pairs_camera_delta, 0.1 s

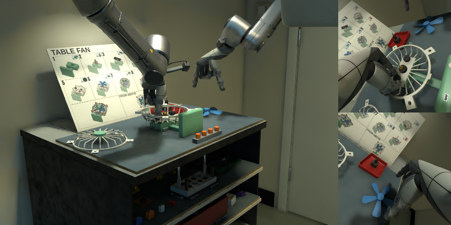R 141 -98 1313, 2 97 25, -73 -16 66, 73, tips 9 -10 133, 16 112 134, 7 47 80, -11 44 71. L -37 5 1132, 1 97 24, 18 24 -96, 6, tips 16 -34 134, 17 -65 135, 7 -48 71, -10 -45 63. Camera 346, -2 -97 -25

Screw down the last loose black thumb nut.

R: position x=+0 y=+0 z=+0 rotation rx=+0.0 ry=+0.1 rz=+0.1 grip=+1 thumb thumb_x=+0 thumb_y=-1 thumb_z=-1 index index_x=+0 index_y=+0 index_z=+0 middle middle_x=+0 middle_y=+0 middle_z=+0 ring ring_x=+0 ring_y=+0 ring_z=+0 | L: position x=-1 y=-1 z=+0 rotation rx=+0.4 ry=+2.6 rz=-0.1 grip=-6 thumb thumb_x=+1 thumb_y=-16 thumb_z=-5 index index_x=+3 index_y=+15 index_z=-6 middle middle_x=+0 middle_y=-1 middle_z=-3 ring ring_x=+0 ring_y=-1 ring_z=-2
